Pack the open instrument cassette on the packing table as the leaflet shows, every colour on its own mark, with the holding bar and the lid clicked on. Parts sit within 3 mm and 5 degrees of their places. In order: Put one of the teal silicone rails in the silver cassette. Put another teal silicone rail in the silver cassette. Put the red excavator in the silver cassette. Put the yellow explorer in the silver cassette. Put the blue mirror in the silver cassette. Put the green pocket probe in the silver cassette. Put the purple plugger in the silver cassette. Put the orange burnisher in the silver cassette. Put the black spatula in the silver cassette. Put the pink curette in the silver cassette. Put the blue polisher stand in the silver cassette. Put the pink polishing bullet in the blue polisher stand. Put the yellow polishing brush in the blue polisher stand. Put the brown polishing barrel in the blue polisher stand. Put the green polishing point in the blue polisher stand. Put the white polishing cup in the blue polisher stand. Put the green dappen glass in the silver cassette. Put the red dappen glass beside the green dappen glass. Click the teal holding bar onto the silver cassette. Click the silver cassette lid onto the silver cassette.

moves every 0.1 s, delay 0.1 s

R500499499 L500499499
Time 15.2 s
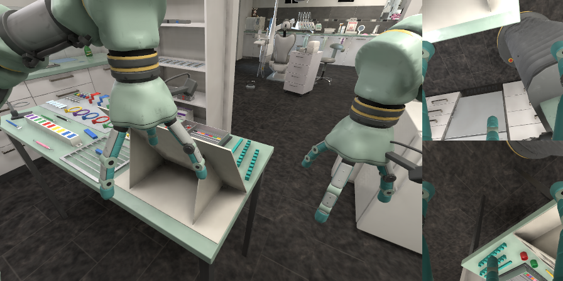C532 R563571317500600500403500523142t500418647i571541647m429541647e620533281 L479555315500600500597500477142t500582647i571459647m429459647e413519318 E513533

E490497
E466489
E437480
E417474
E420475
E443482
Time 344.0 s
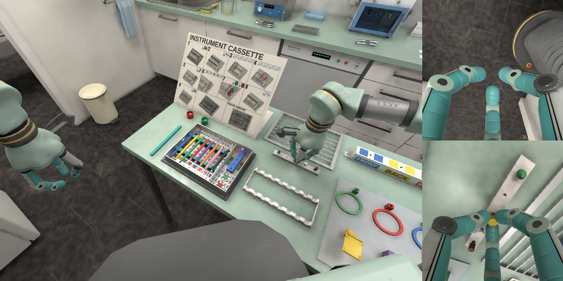C549 R574635347500600500556500583007t500488646i511506646m490505646e625559300 L410606311501600500599499516020t500518646i516491647m485491647e363544258 E489549

R500493498
hold
R500496499
hold
hold
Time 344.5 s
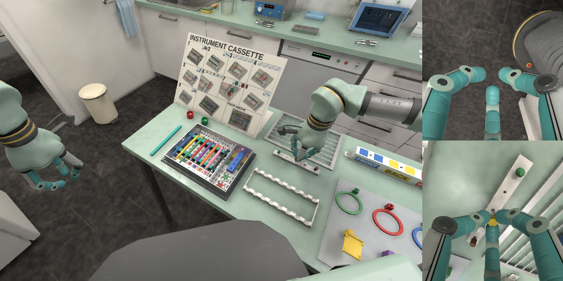C549 R574632347500600500556500583007t500488646i511506646m490505646e625558300 L410606311501600500599499516020t500518646i516491647m485491647e363544258 E489549

hold
R498495499
R496490499
R491484500
R485482500
R477486501
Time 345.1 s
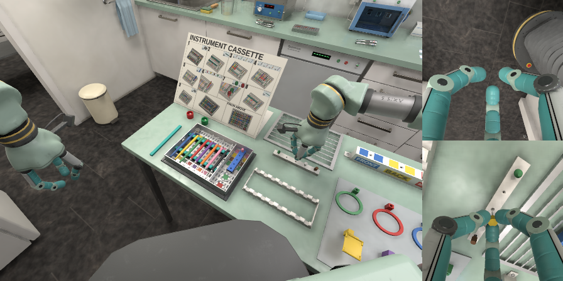C549 R573630347500600500556500583007t500488646i511506646m490505646e625557300 L410606311501600500599499516020t500518646i516491647m485491647e363544258 E489549

R471492501
R467497501
R466499502
R465499502
R464500502500500501500
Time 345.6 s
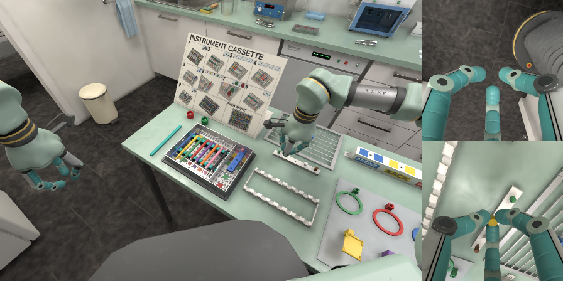C549 R562627348500600500556500583007t500488646i511506646m490505646e619557307 L410607311501600500599499516020t500518646i516491647m485491647e363544258 E489549

R464499503
R464498504
R465497505
R466498504
R466498503
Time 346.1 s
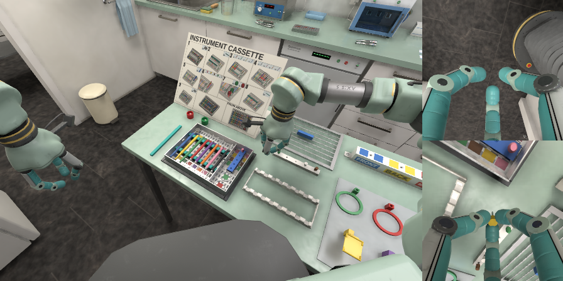C549 R547627350499600500556501583007t500488646i511506646m490505646e609558316 L410607311501600500599499516020t500518646i516491647m485491647e363544258 E489549

R465498502
R465498502
R466499502i497497498
R471504502
R478508501
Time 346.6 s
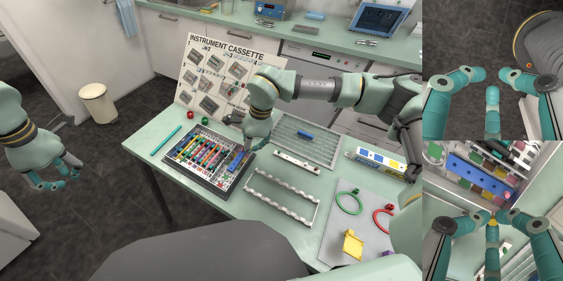C549 R533626351499600500556500583007t500488646i511506646m490505646e597558324 L410607311501600500599499516020t500518646i516491647m485491647e363544258 E489549

R487511500
R493510499
R498507499
hold
hold
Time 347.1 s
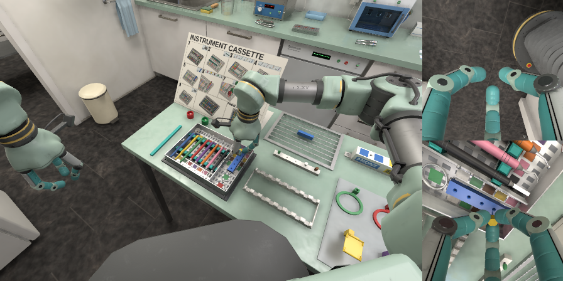C549 R526630351499600500556501583007t500488646i511505646m490505646e591561327 L410607311501600500599499516020t500518646i516491647m485491647e363544258 E489549

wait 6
R501499499
R501500500
R502501500
R502502500
hold
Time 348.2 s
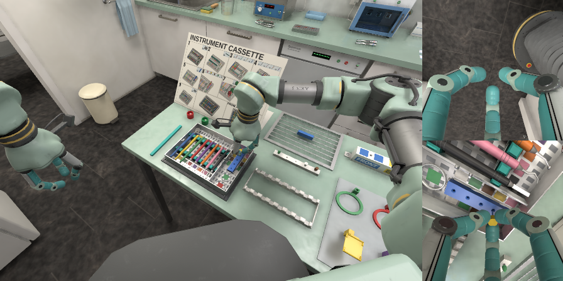C549 R526631352499600500556500583007t500488646i511505646m490505646e591562327 L410607311501600500599499516020t500518646i516491647m485491647e363544258 E489549

R502501499
hold
R502500499
R501500500
hold
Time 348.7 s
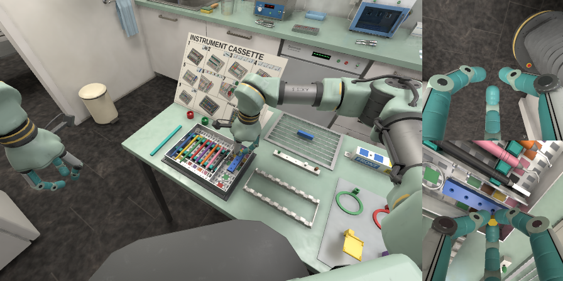C549 R526632352499600500556500583007t500488646i511505646m490505646e592562326 L410607311501600500599499516020t500518646i516491647m485491647e363544258 E489549

hold
hold
Rt500503499i497499499
hold
R500500499
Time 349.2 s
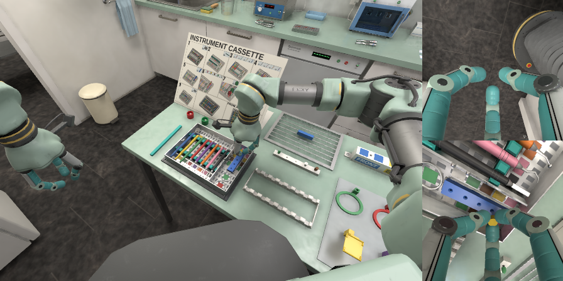C549 R526632352499600500556500583007t500488646i511506646m490505646e592562326 L410607311501600500599499516020t500518646i516491647m485491647e363544258 E489549

R500501499
R500502499
R501502499
R501502499
R501502499
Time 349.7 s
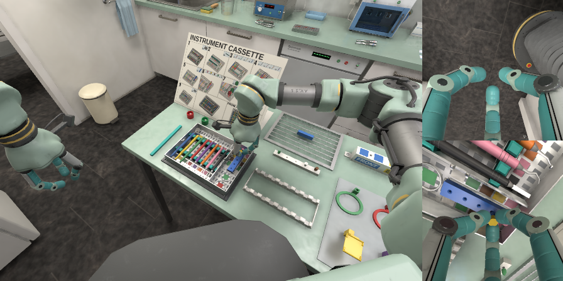C549 R526633352499600500556500583007t500489646i511506647m491505646e591563326 L410607311501600500599499516020t500518646i516491647m485491647e363544258 E489549

R500503499
R500503499
R500502499
R501501499
R501501499
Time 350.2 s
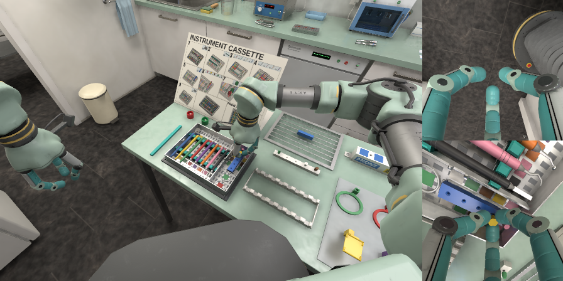C549 R526635352499600500556500583007t500489646i511506647m490505646e591564326 L410607311501600500599499516020t500518646i516491647m485491647e363544258 E489549

hold
R501501499
hold
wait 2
Rt500501499i498499499m502499499
Rt500499500i499500500m501500500
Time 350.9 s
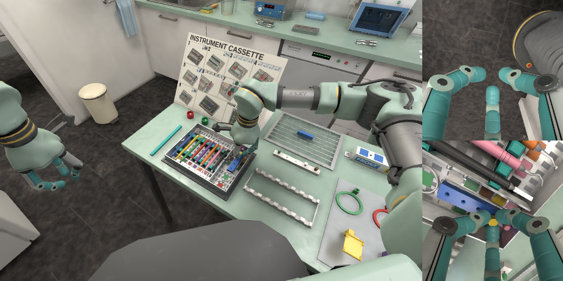C549 R526635352499600500556500583007t500489646i511506647m491505646e591564326 L410607311501600500599499516020t500518646i516491647m485491647e363544258 E489549

Rt500498500i501501500m499501500
Rt500497500i503502500m497502500
hold
Rm497502500
R501497499m498501500
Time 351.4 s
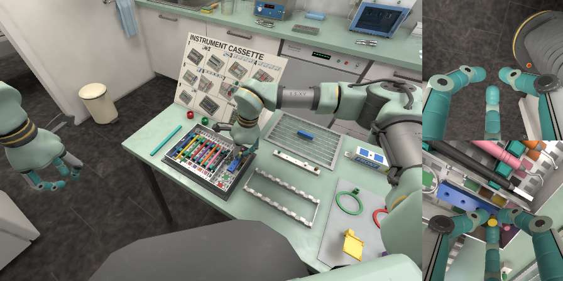C549 R526635352499600500556500583013t500485646i513508647m488507646e591564326 L410607311501600500599499516020t500518646i516491647m485491647e363544258 E489549

R501496498m498501500
R501494498
R500493499
R500492499
Rt500499500
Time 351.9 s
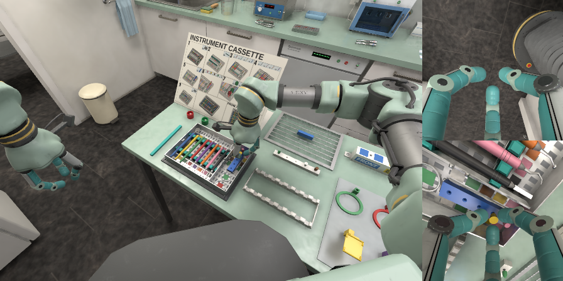C549 R526634352499600500556500583015t500485646i514508647m486508646e592563326 L410607311501600500599499516020t500518646i516491647m485491647e363544258 E489549

hold
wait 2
R501494499
R503488499
R511483497
R520483495
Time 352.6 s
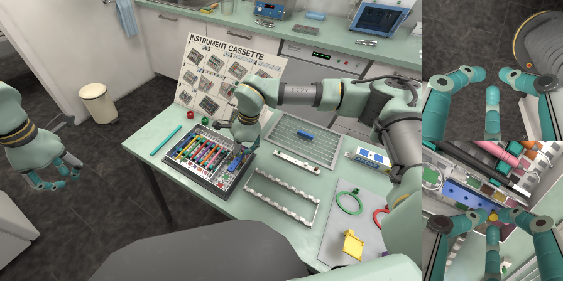C549 R526632352499600500556500583016t500484646i514508647m486508646e592562326 L410607311501600500599499516020t500518646i516491647m485491647e363544258 E489549

R531488491
R539495489
R543499487
R544500487t500499500m499500500
R543500488
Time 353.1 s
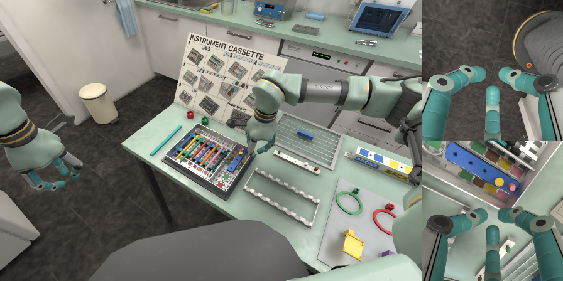C549 R539628349499600500556500583016t500484646i514508647m486508646e603559320 L410607311501600500599499516020t500518646i516491647m485491647e363544258 E489549

R543500489
R542500489
R542499488i501501500
R542498488m500501500
R543497489
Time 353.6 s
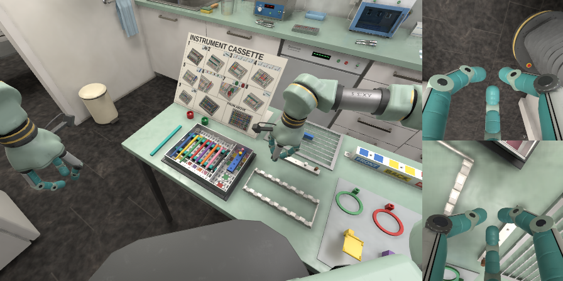C549 R556628345499600500556500583017t500483646i514508647m486508646e617557309 L410607311501600500599499516020t500518646i516491647m485491647e363544258 E489549

R544497489
R544497488500500499500t500499500m499500500
R544499489
R542501490
R536506492
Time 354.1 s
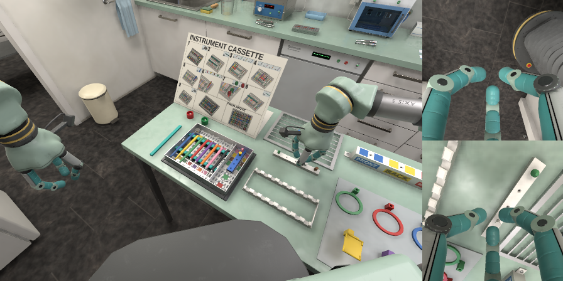C549 R575628340499600500556500583018t500483646i515509647m485509646e629556296 L410606311501600500599499516020t500518646i516491647m485491647e363544258 E489549

R529509493
R521511494
R515509496
R508505497
R504502498
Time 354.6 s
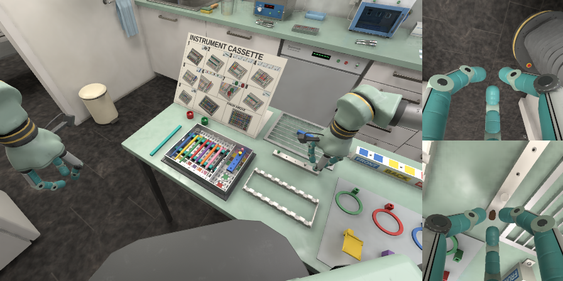C549 R587631338500600500556500583019t500482646i515509647m485509646e634556287 L410606311501600500599499516020t500518646i516491647m485491647e363544258 E489549

hold
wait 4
R499498499
R498498499
hold
hold
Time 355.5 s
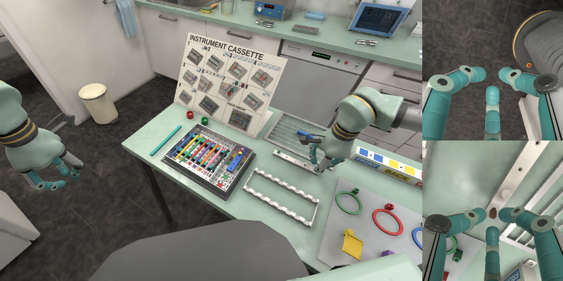C549 R588632338500600500556500583019t500482646i515509647m485509646e634557286 L410606311501600500599499516020t500518646i516491647m485491647e363544258 E489549

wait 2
R500499500
R500500500
R500501500
R500502500
R500503500
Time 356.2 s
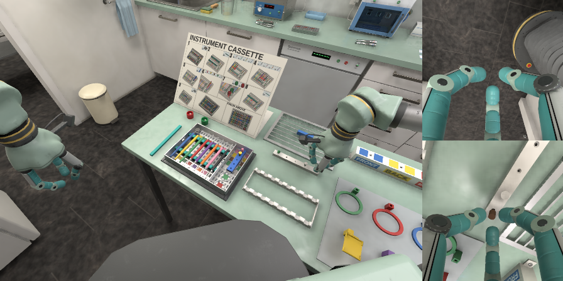C549 R588633338500600500556500583019t500482646i515509647m485509646e634557287 L410606311501600500599499516020t500518646i516491647m485491647e363544258 E489549

R500503500
R500504499
R499503499
R499503498
R499502498
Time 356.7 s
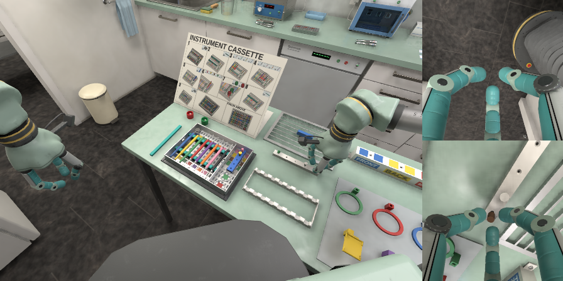C549 R588634338500600500556500583019t500482646i515509647m485509646e633557287 L410606311501600500599499516020t500518646i516491647m485491647e363544258 E489549

R499502498
hold
hold
hold
R500500499
R500501499
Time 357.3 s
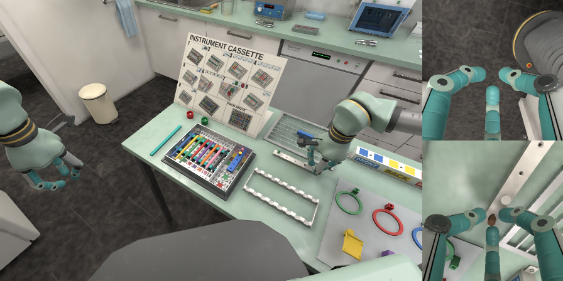C549 R588636338500600500556500583019t500482646i515509647m485509646e633558288 L410606311501600500599499516020t500518646i516491647m485491647e363544258 E489549

hold
hold
hold
Rt500504500i495497500m504498500
hold
Rt500504500m504498500
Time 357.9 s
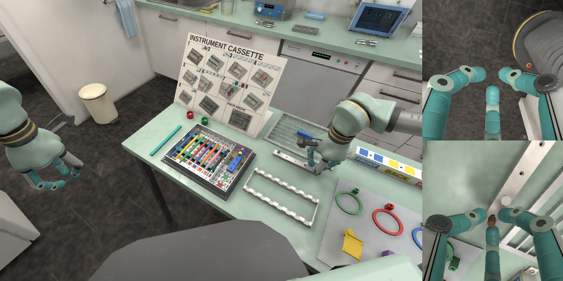C549 R588636338500600500556500583017t500483646i514508647m485508646e633558288 L410606311501600500599499516020t500518646i516491647m485491647e363544258 E489549

Rt500504500i495497499m504498500
Rt500504500i495497500m504498500
Rt500502500m502499500
Rt500502499i497498498m503498498
Rt500503498i496498497m505497497
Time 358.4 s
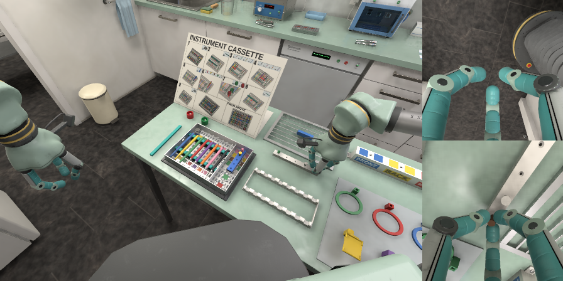C549 R588636338500600500556500583007t500488647i508505648m489506647e633558288 L410606311501600500599499516020t500518646i516491647m485491647e363544258 E489549

hold
Rm504497498
hold
hold
hold
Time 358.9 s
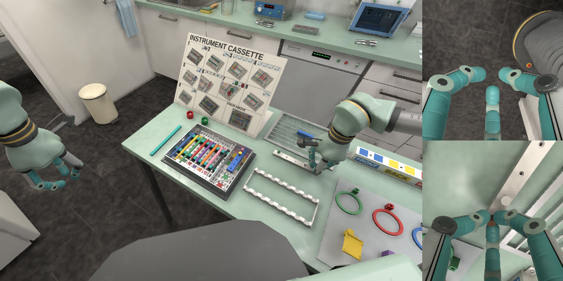C549 R588636338500600500556500583006t500488646i508505647m490506647e633558288 L410606311501600500599499516020t500518646i516491647m485491647e363544258 E489549

hold
R499497499
R499495498
R499492498
R500491498
R500491498
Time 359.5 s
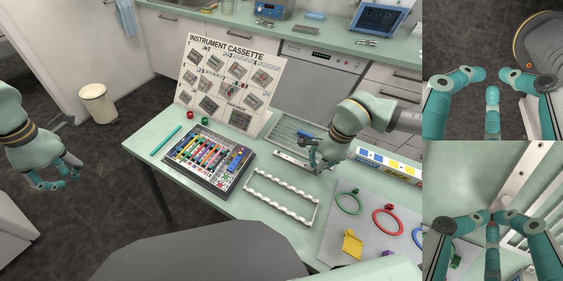C549 R587635338500600500556500583006t500488646i508505647m490506647e633558287 L410606311501600500599499516020t500518646i516491647m485491647e363544258 E489549

R500491499
R500491499
hold
hold
R500498499
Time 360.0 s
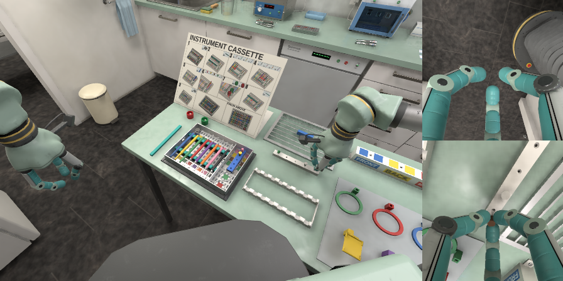C549 R588632338500600500556500583006t500488646i508505647m490506647e634557287 L410606311501600500599499516020t500518646i516491647m485491647e363544258 E489549

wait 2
R498494499
R495490499
R490485499
R486484500
R478487503
R471491505
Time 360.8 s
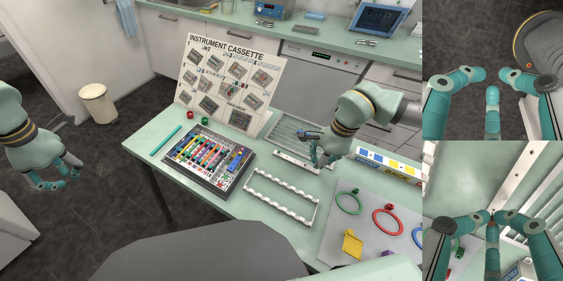C549 R585628338500600500556500583006t500488646i508505647m490506647e633556288 L410606311501600500599499516020t500518646i516491647m485491647e363544258 E489549

R466496506
R465499504
R465500504
R466500503
R466499503
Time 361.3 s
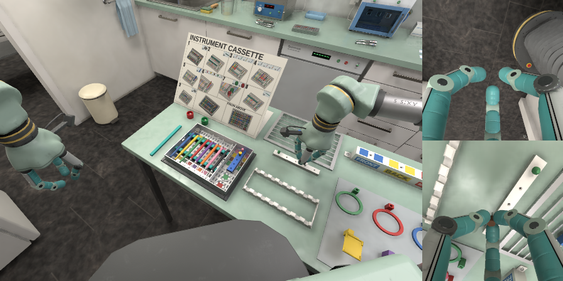C549 R574627340500600500556500583006t500488646i508505647m490506647e627556297 L410607311501600500599499516020t500518646i516491647m485491647e363544258 E489549

R466498502
R466498503
R467497504
R467498505
R468498506
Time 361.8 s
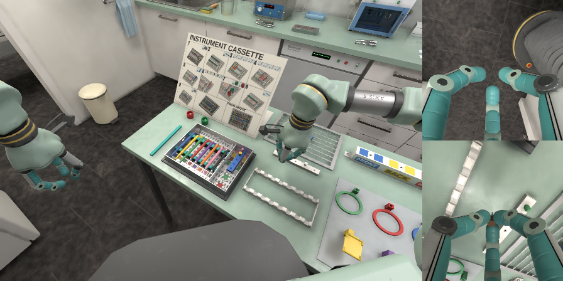C549 R558627342500600500556500583006t500488646i508505647m490506647e619558308 L410606311501600500599499516020t500518646i516491647m485491647e363544258 E489549

R468498505
R468498504
R467498504
R467499504
R466500505
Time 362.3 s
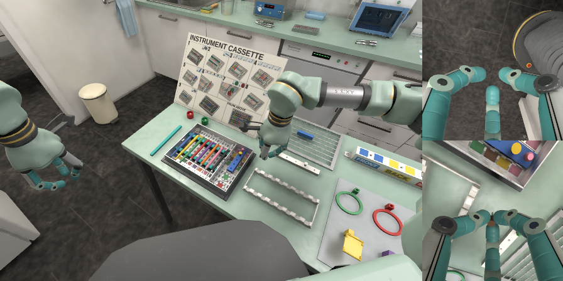C549 R545626344500600500556500583006t500488646i508505647m490506647e608559317 L410607311501600500599499516020t500518646i516491647m485491647e363544258 E489549

R466500505
R466500504500499501500
R467501504
R473506502
R481511501
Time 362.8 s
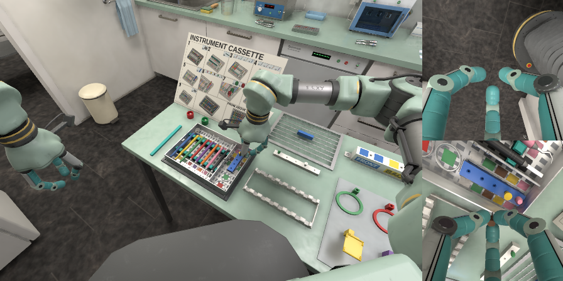C549 R530627347499600500555500583006t500488646i508505647m490506647e596560324 L410607311501600500599499516020t500518646i516491647m485491647e363544258 E489549

R489513499
R494511499
hold
hold
hold
